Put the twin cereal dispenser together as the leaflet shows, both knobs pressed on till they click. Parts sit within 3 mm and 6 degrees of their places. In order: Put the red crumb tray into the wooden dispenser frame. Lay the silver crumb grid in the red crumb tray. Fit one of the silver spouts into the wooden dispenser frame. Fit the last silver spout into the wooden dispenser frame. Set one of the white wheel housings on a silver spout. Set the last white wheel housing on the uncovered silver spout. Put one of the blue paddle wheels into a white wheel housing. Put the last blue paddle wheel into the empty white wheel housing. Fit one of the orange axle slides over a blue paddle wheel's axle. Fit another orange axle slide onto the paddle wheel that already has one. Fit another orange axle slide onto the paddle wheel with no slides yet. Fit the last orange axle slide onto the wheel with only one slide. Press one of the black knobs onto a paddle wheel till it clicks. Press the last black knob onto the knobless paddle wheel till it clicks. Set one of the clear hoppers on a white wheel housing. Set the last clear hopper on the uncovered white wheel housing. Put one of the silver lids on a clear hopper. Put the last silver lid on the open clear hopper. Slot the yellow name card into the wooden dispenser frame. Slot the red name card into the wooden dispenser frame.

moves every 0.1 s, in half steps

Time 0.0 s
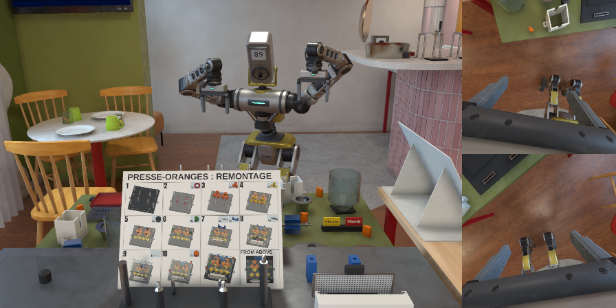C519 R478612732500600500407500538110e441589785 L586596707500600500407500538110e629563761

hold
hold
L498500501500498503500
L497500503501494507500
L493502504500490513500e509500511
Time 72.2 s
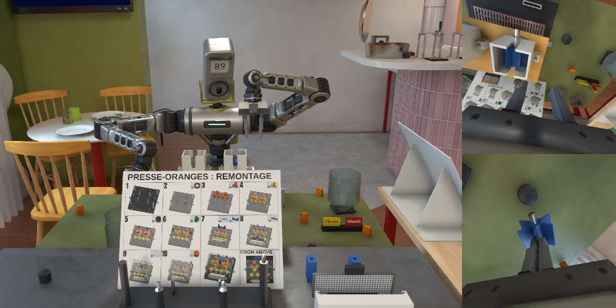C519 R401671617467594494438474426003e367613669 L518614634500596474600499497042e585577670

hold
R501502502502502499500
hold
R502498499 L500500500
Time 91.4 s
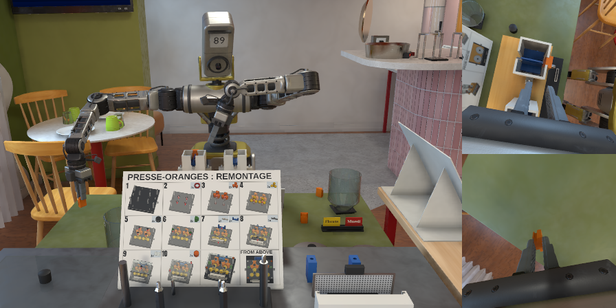C519 R348673635500600499578499438014e352593703 L479620641462592500505502600026e572567651

R607452465500532500500 L628496468496504474503e565504542
R613456467500532500500 L627508471496502474500e560508543
R613452473500532500500e511482457 L626520472496502474504e555510543
R610442478500530500500e512478456 L619538467498504473500
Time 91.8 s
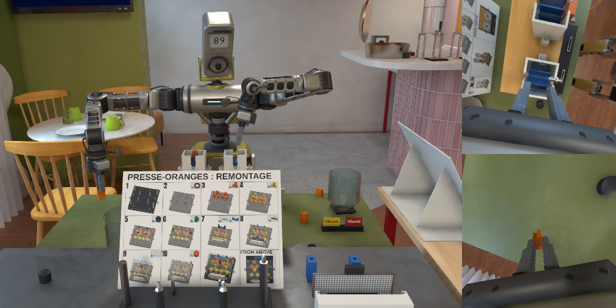C519 R371663628499600499562500421014e354591697 L506621634479598498507504600031e585568660

R605430482502530499500e514476457 L611554464498504473500
R599420490502528499500e513476463 L603570460498504476500
R594412497502528499500e516468463 L598576461498504479504
R589410500500526500500 L597576460498504479500
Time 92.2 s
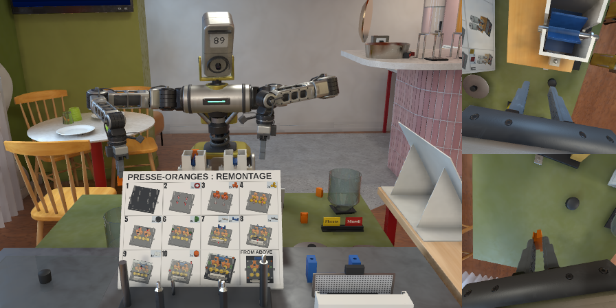C519 R393646626499600499544500410014e357585688 L528634626495600497511503599035e592574665

R587410500500526500500 L599572459499504477500
R591416499502526499500 L603566455500502479500
R598424498502526499500 L603562452500502482500
R605434497502524499500e547452442 L596568456500504482500e507520502
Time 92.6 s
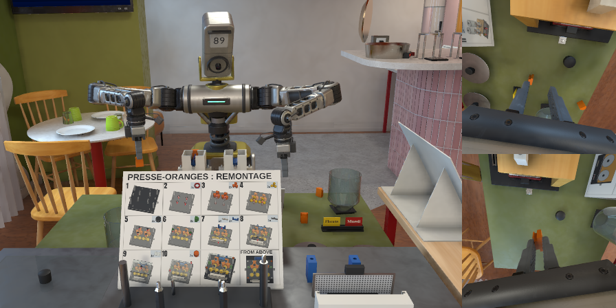C519 R412628626499600499526500404014e363577678 L549649617510599497513501599035e596581667

R611444498500522497500e556450439 L586580462499504483500e498522494
R618456500500522497500e566454439 L562598471499504483500e490530482
R622468502502520499500e576458438 L540608479497504484500e483536470
R623478500500520500500 L518598487497502487500
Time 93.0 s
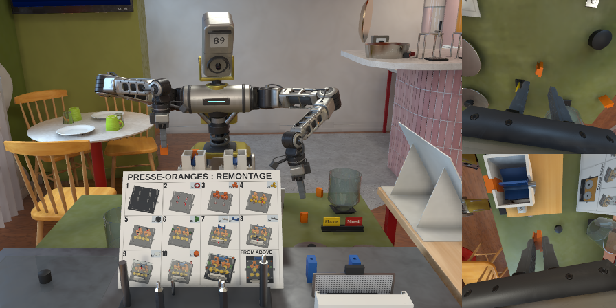C519 R437618626499600500511500401014e377567665 L563668610522598497516500599035e594587664

R619490501499520498500 L506574495498502491500
R600506504500518497500 L499542498
R575518505500514497500 L497514500
R539516503
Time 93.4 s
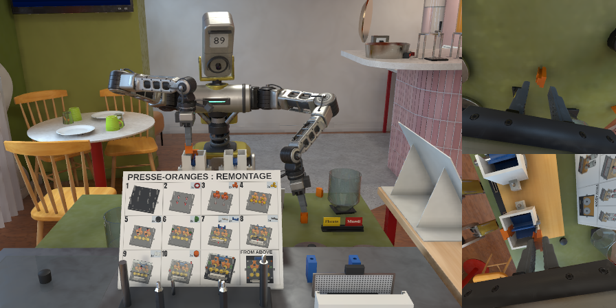C519 R458619626500600500498500400014e392563655 L564679610526597496517500598035e591591660

Re509494498
hold
R498500501
hold
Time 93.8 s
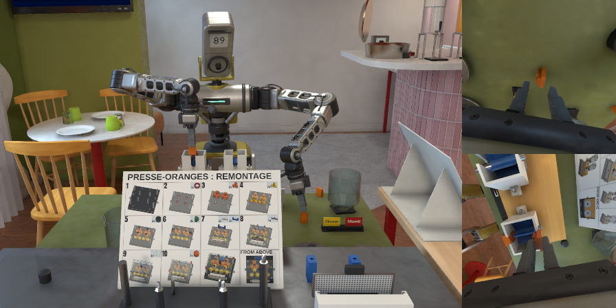C519 R460620626500600500497500400014e393563654 L564679610525597496517500598035e591591660

R500504500498502501500
R499508498500502503500
R500510497
R500510497
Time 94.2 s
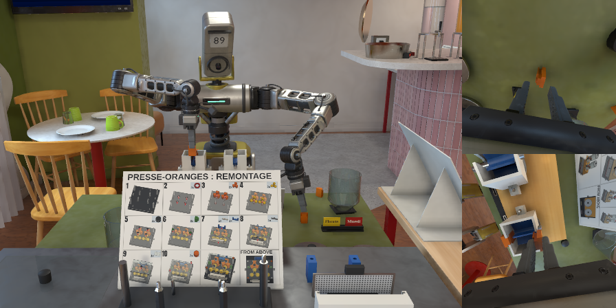C519 R460621626499600500496500400014e394563654 L564679610525597496517500598035e591591660

R499512498
R497512500
R497512500
R499512498
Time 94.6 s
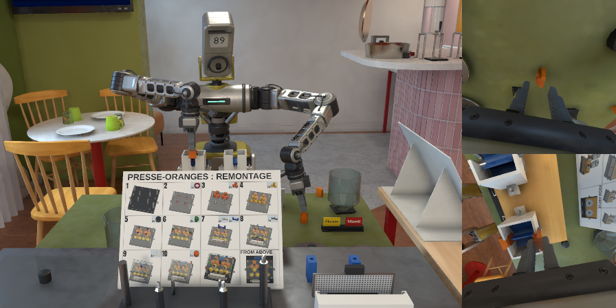C519 R460623626499600500496500400014e394564653 L564679610525597496517500598035e591591660

R499512498
R499510498
R499510498
R500512500
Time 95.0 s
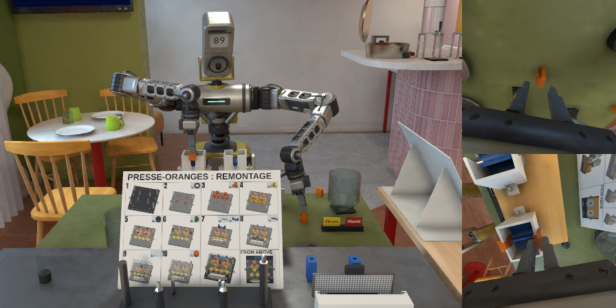C519 R460626626499600500496500400014e394565653 L564679610525597496517500598035e591591660

R500512500
R500512500
R500512500
R500512500
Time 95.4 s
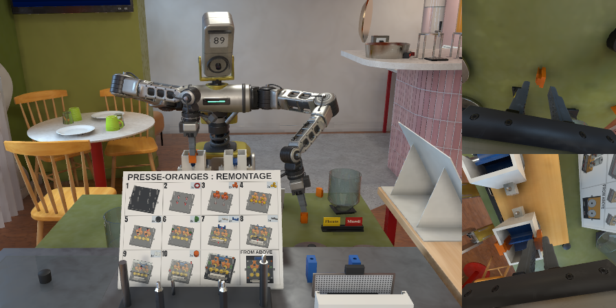C519 R460628626499600500496500400014e394566652 L564679610525597496517500598035e591591660

R500512500
R500510500
R500510500
R500510500
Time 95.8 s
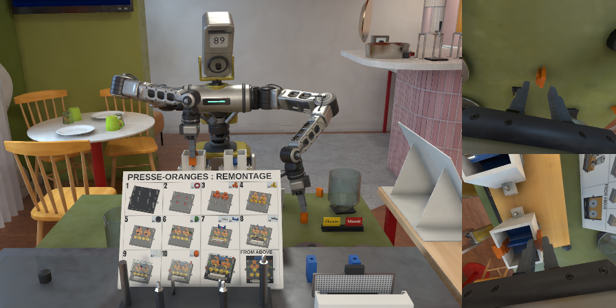C519 R460630626499600500496500400014e394567652 L564679610525597496517500598035e591591660

R500508500
hold
hold
R500502500500500500514
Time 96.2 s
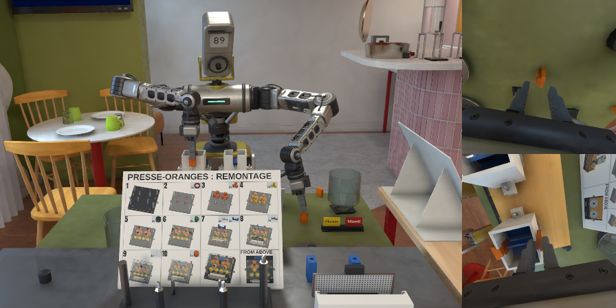C519 R460631626499600500496500400015e394568652 L564679610525597496517500598035e591591660

R500498500500500500512 L499502498500498500500
R500484500 L500512500500496500500
R500468500 L501524504499494498500
R499464498 L502530506
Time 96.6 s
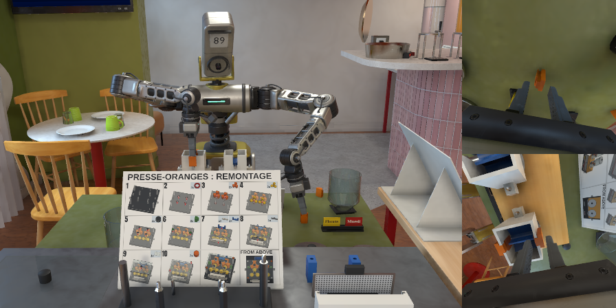C519 R460627626499600500496500400026e393567652 L564682610526596496514500599035e591592660

R497468500e502478509 L501528502
R500482500e502486506 L500518500
R500494500
hold
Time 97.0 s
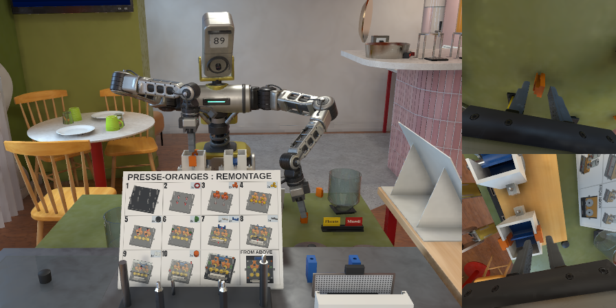C519 R460624626499600500496500400026e394564654 L564685610526596496514500599035e590594659

L500500500500500500473
hold
hold
hold
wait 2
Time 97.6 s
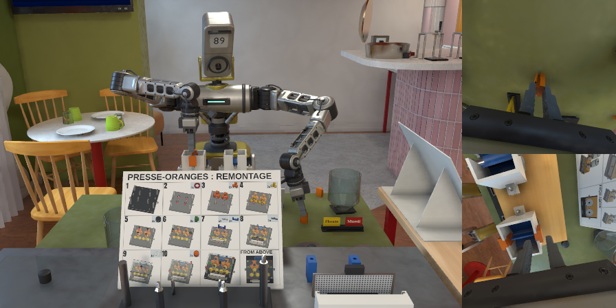C519 R460624626499600500496500400026e394564654 L564685610526596496514500599014e590594659

L500482500
L498460501500496500500
L496434501500476500500e505470506
L493420501500454500500e501466502
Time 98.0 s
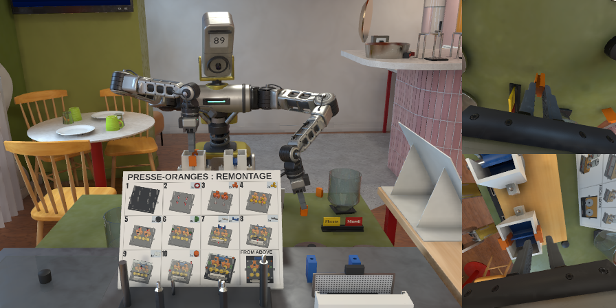C519 R460624626499600500496500400026e394564654 L563675610526596499503501600014e591591660

Re502500499 L486420502500442500500e495468497
L478432505500440500500e491476492
L468446506502440499500e483480486
L459454504500440500500
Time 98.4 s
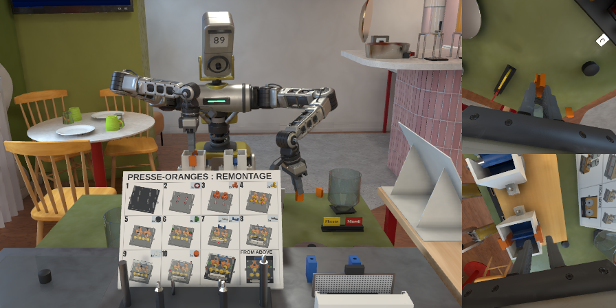C519 R460624626499600500496500400026e394564653 L558661611525596510460501591014e589585659

L453466503502440499500
L450470503500440500500
L449472504500440500500
L446472504500440500500
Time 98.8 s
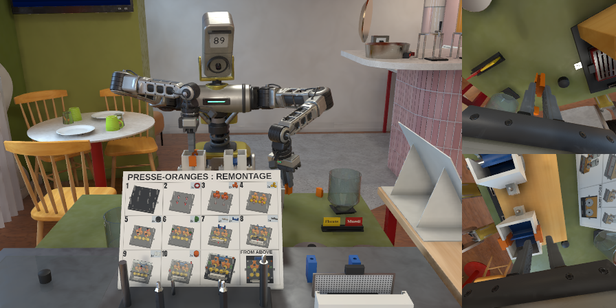C519 R460624626499600500496500400026e394564654 L547655612518596520424501565014e584584654

L446472504502440499500e475486482
L446472504502440499500e477486485
L446472504500440500500e478484487
L446470504500440500500e485490492
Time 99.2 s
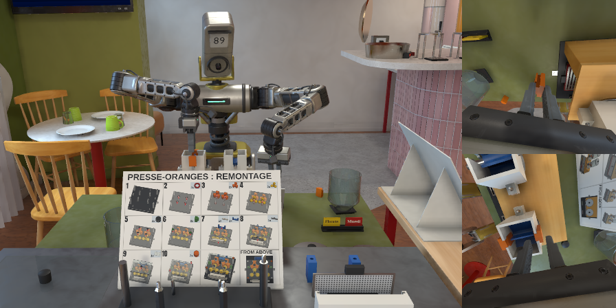C519 R460624626499600500496500400026e394564654 L536649613509596526404501526014e579581651

L446466504500440500500e486488493
L447462506501440502500e490482498
L447456506500440500500
L449454504500440500500
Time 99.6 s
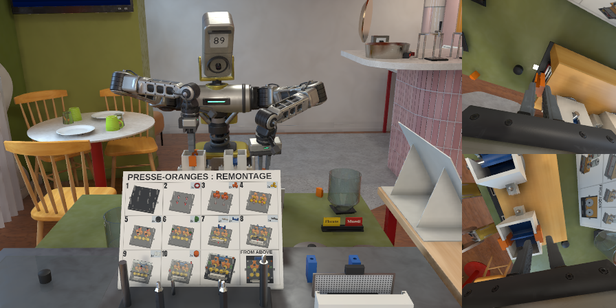C519 R460624626499600500496500400026e394564654 L524640614497596527402502483014e576577650

L449452504500440500500
L449450504500440500500
L446450504500440500500
L447452503498438501500
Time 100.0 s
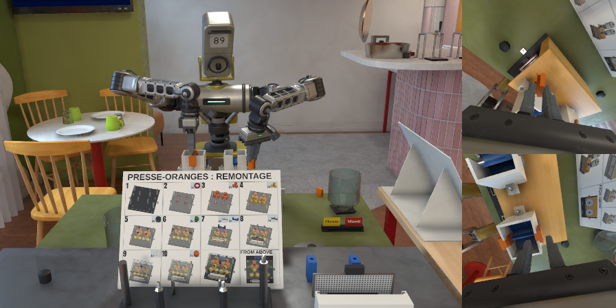C519 R460624626499600500496500400026e394564654 L513630615485596523419502442014e575572650

L450452506498438501500e495466510
L454452510501440502500e495460512
L460450518500440500500
L467454523499440498500
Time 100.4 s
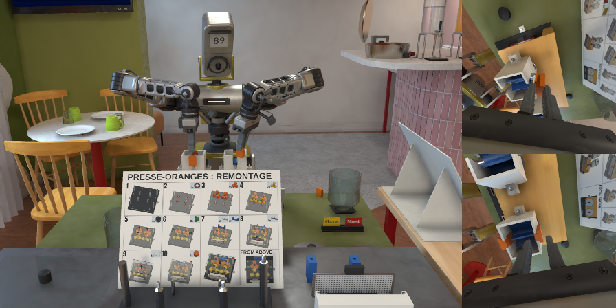C519 R460624626499600500496500400026e394564654 L504619618477596514452501412014e574565653

L475468529497440500500
L480488532500440500500
L488510529500448500500
L491522521500458500500
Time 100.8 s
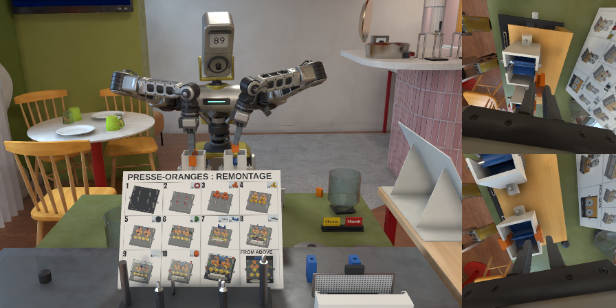C519 R460624626499600500496500400026e394564654 L500618624474597503490500401014e577559658

L496518511500474500500
hold
hold
hold
L500504500e497492503
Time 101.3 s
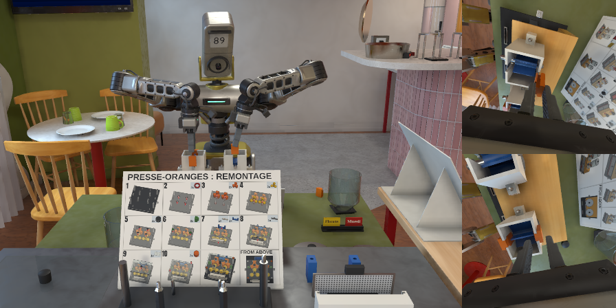C519 R460624626499600500496500400026e394564654 L500620625474597501497500400014e577559658

L501508502e500496503
L501510502
L501512502
L501512502
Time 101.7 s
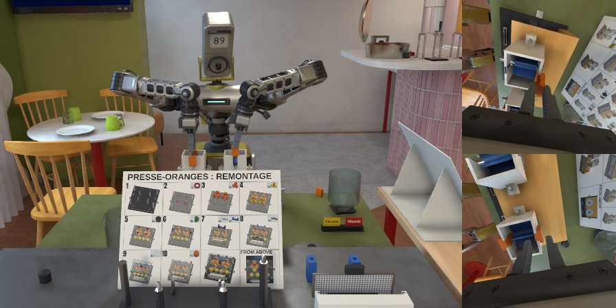C519 R460624626499600500496500400026e394564654 L500622625474597501497500400014e577559659

L498510501
L500510500
L500512500
L500512500
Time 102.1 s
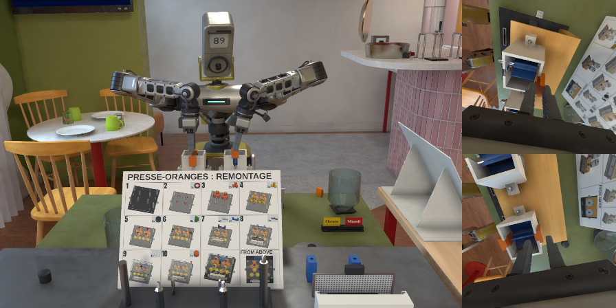C519 R460624626499600500496500400026e394564654 L500624625474597501497500400014e577560658

L500510500
L500510500
L500512500
L499512498
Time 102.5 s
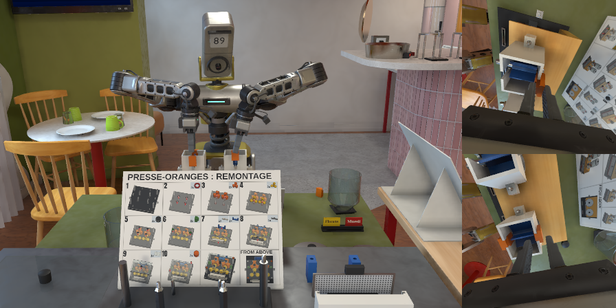C519 R460624626499600500496500400026e394564654 L500626625474597501497500400014e577560658

L499512498
L499510498
L500510500
L500512500
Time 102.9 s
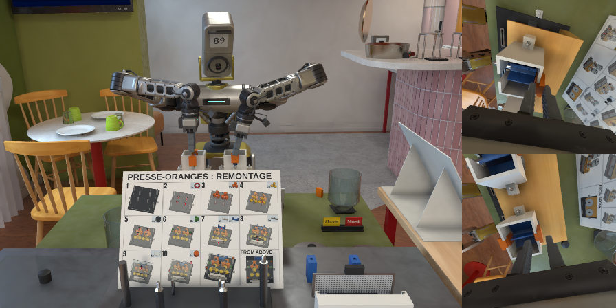C519 R460624626499600500496500400026e394564654 L500629625474597501497500400014e577561657

L501512502
L501510502
L500510500
L500510500
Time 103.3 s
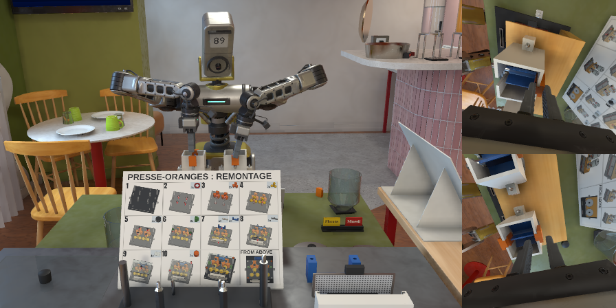C519 R460624626499600500496500400026e394564654 L500631625474597501497500400014e577562656

hold
hold
L500502500
L501500502500500500515
L501500502500500500512
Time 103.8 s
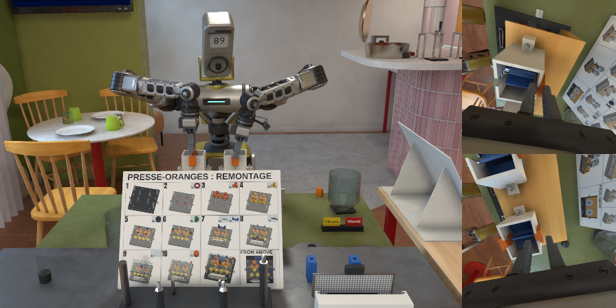C519 R460624626499600500496500400026e394564654 L500631625474596501497500400019e577563656

hold
hold
L500494500
L500470500
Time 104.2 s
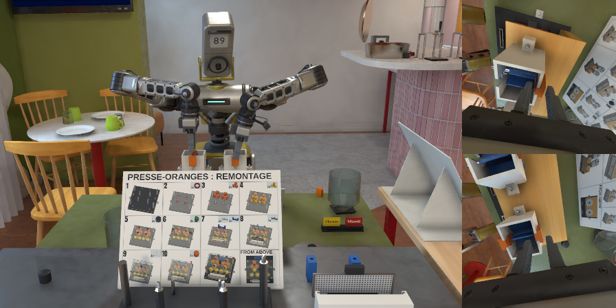C519 R460624626499600500496500400026e394564654 L500631626474596501497500400026e577562657

L504442502
L522424520503502503500e527478535
L545424541506504508500e552488553
L569448560510506512500e578516568
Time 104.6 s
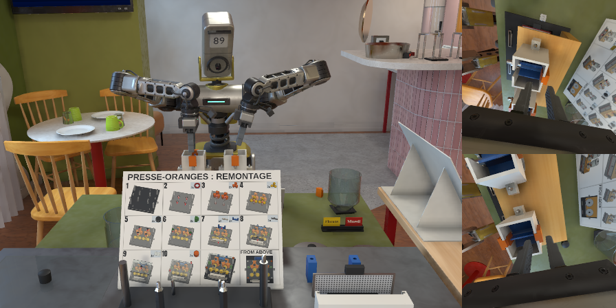C519 R459624626499600500496500400026e394564654 L504617630471596503496502400026e583559663

L582474572513506515500e590542578
L591492577514506517500e591560588
L596500576515508518500e581570596
L597508578517508517500
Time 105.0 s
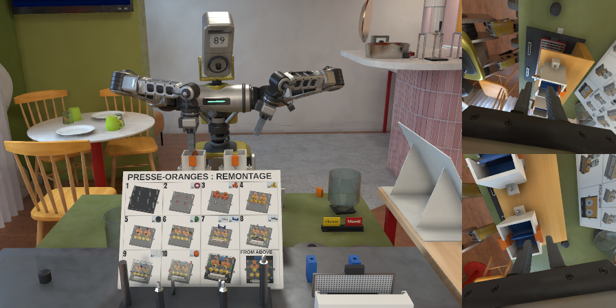C519 R460624626499600500496500400026e393564654 L523613645460591513491510401026e602570682

L596510579516508516505
L599508576514508514500
L603506572513510512500
L610510559513512510500
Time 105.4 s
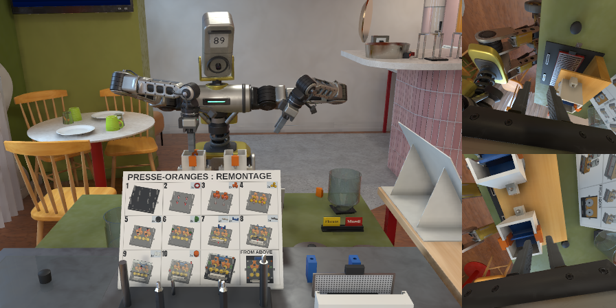C519 R460624626499600500496500400026e393564654 L544615661451584524484518403031e611589704

L608514545511512507500
L583514530505510503500
L554510517503508500500
L539508509
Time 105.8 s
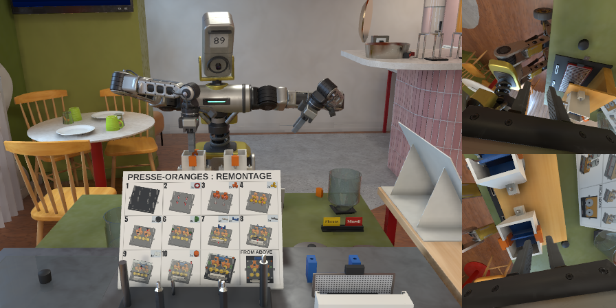C519 R460624626499600500496500400026e393564654 L562617667450581531476521405031e611598714

L536508506502506499500
L536508506
L536508506500504500500e501482517
L536506506500506500504e501468520
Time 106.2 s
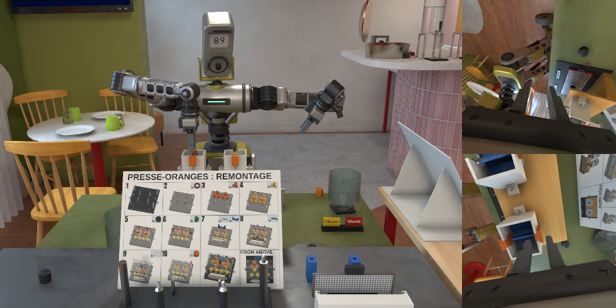C519 R460624626499600500496500400026e394564654 L569618669451581532474522406031e611598717

Re500498500 L541508505502508499500e500460516
Re498500501 L545508504502506499500e499462514
Re498502501 L547510502502506499497e499466511
L547508502500506500500e496468508
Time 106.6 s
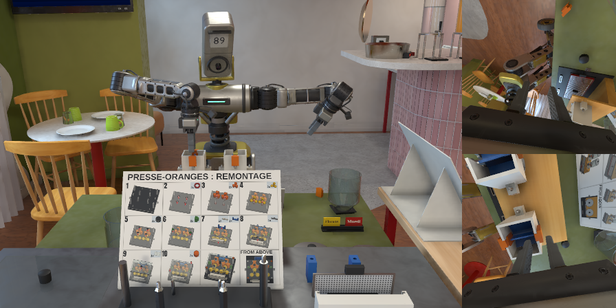C519 R460624626499600500496500400026e394564654 L578620669452580536469523408032e611590720

L547510502500506500500e496466508
L556510505500508500500e497464505
L568510506500510500500e496460501
L576512506499510498503e495456494
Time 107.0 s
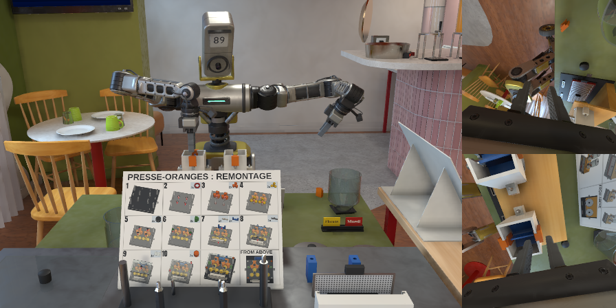C519 R460624626499600500496500400026e394564653 L591622670454580538463522410032e610583721

L589522506497514497500e495464488
L604532509496520495500e497476481
L570556506485526492500e495472494
L510580499473530486500e489460517
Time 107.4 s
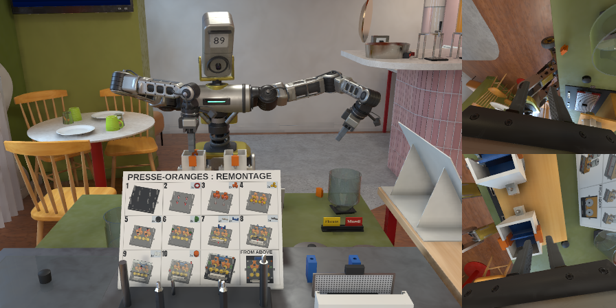C519 R460624626499600500496500400026e394564654 L609629671462584539452518414035e609576719

L455590496467530483500e487466532
L425588495467526486500
L421594496470524489500
L429602497474522494500
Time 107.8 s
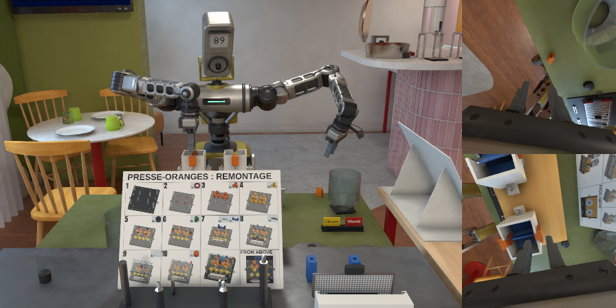C519 R460624626499600500496500400026e394564654 L596649671478594525437506423035e607571724

L451610497482520497500
L472616498489516499500
L487606498494514500500
L497584500497510500500
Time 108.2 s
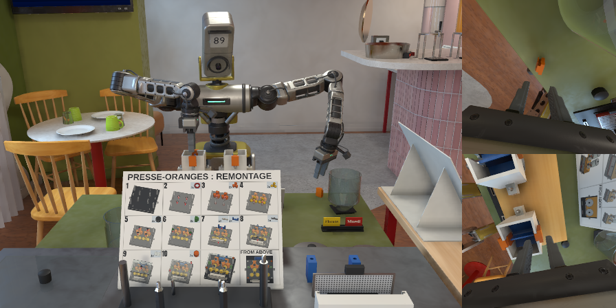C519 R460624626499600500496500400026e394564654 L589672670482596519427500432035e610578718

L500550500500506500500
hold
L502502499
hold
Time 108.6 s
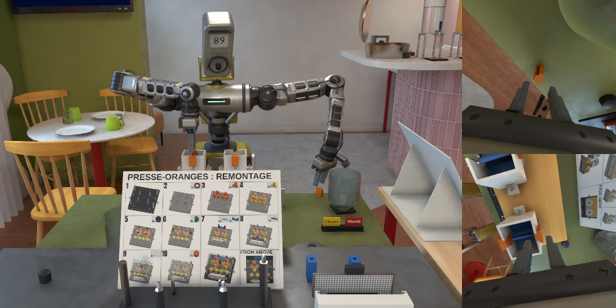C519 R460624626499600500496500400026e394564654 L589679670482596520425500434035e611581715

hold
L504506499
L510514499499498498500
L509526498
L504530499
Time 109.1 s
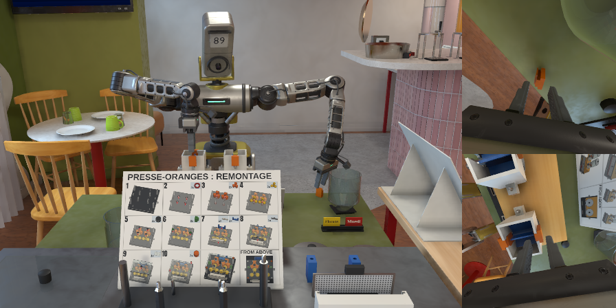C519 R460624626499600500496500400026e394564654 L590682670483597519426500433035e611583714

L502524499
hold
hold
L500500500500500500473
